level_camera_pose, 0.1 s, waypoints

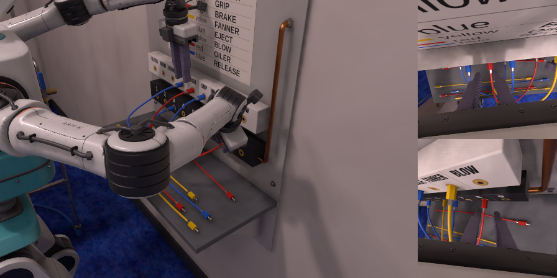R 46 524 823, 1 78 63, 48 55 -68, 28. L -76 400 1011, 7 100 6, 63 0 -77, 30. Camera 687, 0 53 85, 100 -1 0
R512631456501578563548555432028 L481600503507600506563500423030

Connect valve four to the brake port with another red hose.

R510632451509586551538544419035 L469598508507599508575500434040
